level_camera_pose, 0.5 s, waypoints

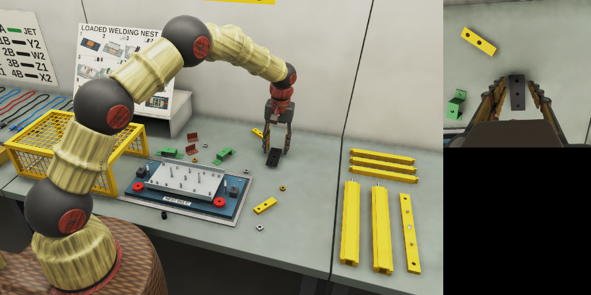R 179 748 1002, 0 100 0, 95 0 -31, 54. Camera 1603, -1 60 80, 100 2 0
R545687500500600500595500469054

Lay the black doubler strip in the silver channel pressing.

R545688500500600501595500469031
